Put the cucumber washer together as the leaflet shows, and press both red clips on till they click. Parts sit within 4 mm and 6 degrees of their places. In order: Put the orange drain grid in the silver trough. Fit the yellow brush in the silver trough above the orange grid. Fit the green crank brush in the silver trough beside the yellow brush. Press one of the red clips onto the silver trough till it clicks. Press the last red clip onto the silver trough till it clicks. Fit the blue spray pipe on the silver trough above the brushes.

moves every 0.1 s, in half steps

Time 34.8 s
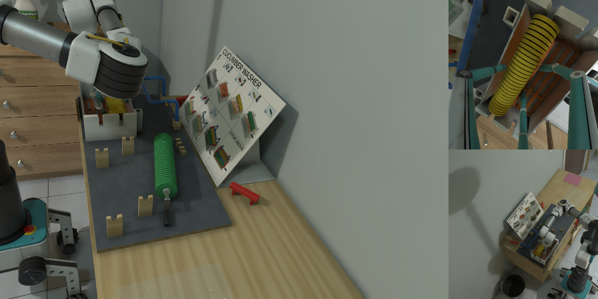C534 R429644499523597508410524463083t500450699i541524699m459524699e457576418

R489462499t500491500
R491440491499502502500
R502426477497502505500
R522426453497504510500i504502500m496502500
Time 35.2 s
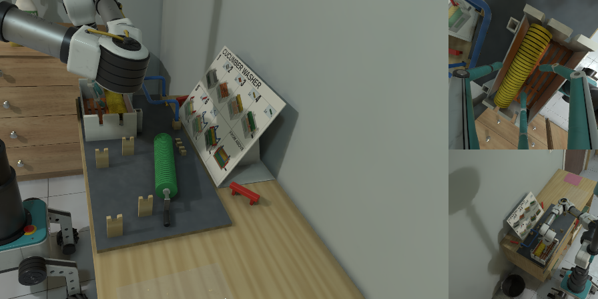C534 R429635497522597507409523464089t500441699i541524699m459524699e458572417

R546436427497506516500t500503500
R567454410495508520500t500505500
R580474403496508522500t500506500e472474354
R584488403496508522500t500505500e464478361
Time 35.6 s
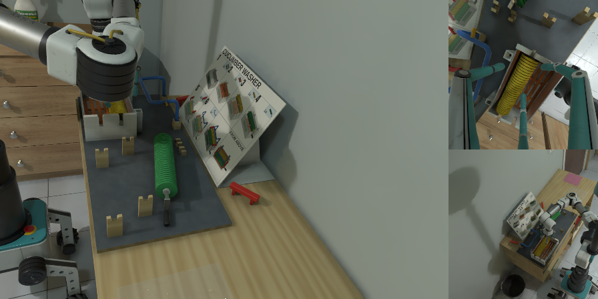C534 R440628482511599504406511468091t500447699i544526699m456526699e457567397

R586494399494508522500
R586498399494508522500t500501500
R586502399494508522500
R586506399494508522500
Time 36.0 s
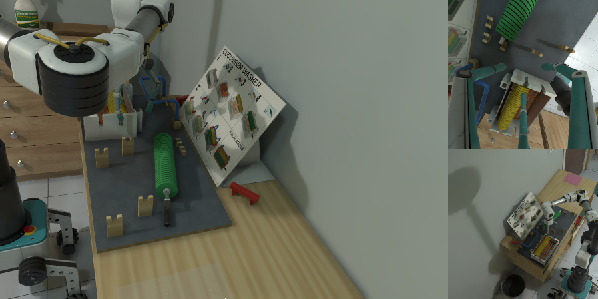C534 R454628464497600501404498472090t500449699i544526699m456526699e450564378

R586506399494508522500
R586508399492508521500
R583508400492508521500
R580508403492508521500
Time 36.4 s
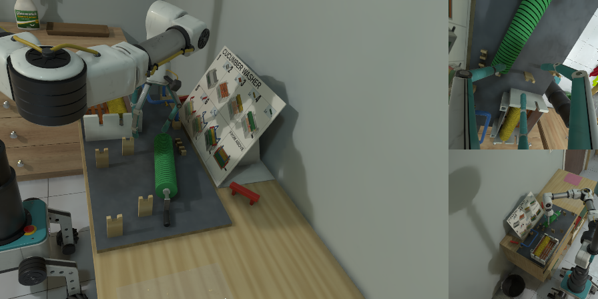C534 R468630447484599497404484477090t500449699i544526699m456526699e444563368

R579506405492506521500
R571504416493506519500
R556504434494504513500
R536502457495504506500
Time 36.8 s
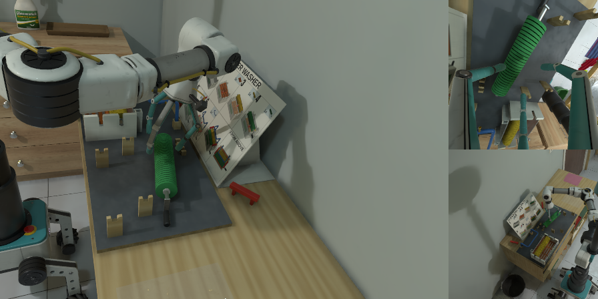C534 R479631433473596495406472481090t500449699i544526699m456526699e443563366

R517500479496502503500
hold
hold
R497498501
hold
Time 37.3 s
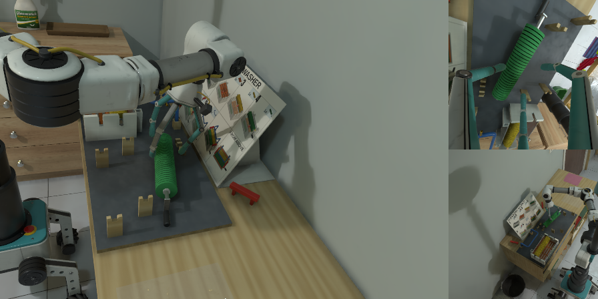C534 R481631431472596494406471482090t500449699i544526699m456526699e444563367

R499500502
R505512504
R512528508498500499500e507504512
R510538507
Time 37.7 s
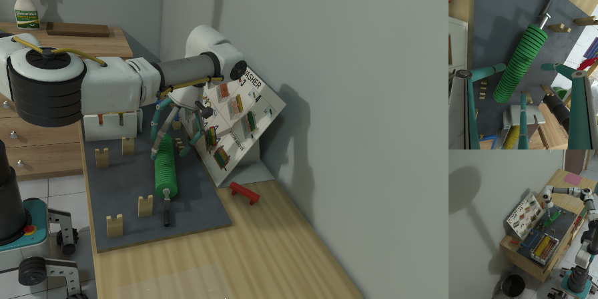C534 R482634431472596494406471482090t500449699i544526699m456526699e444564368

R504542506
R494540504
R488540501
R487536500
